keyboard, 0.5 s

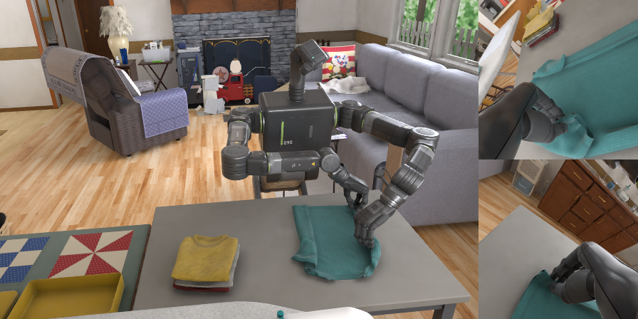R 382 719 1116, 4 100 0, 100 -4 0, 0, tips 15 38 125, 22 52 126, 4 51 126, -12 47 122, -28 49 109. L 353 709 912, -1 100 1, 96 0 27, 0, tips 14 -38 125, 20 -53 126, 4 -52 127, -13 -47 122, -28 -49 109. Base. Camera 1547, -2 42 91, 100 4 0

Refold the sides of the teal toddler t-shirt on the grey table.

R> a16 r15 l7 L> a32 r20 s3 q10
